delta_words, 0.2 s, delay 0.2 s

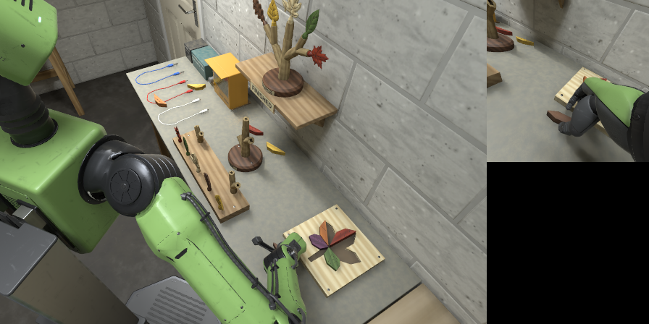R 129 945 425, -17 97 20, 75 0 67, 17, tips 15 24 125, 15 70 125, 6 43 74, -10 40 66. Base. Camera 986, 0 77 64, 100 0 0

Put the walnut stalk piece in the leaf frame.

R down 9 near 1 open 1t500501500i500500500m500500500r500500500 B500500500
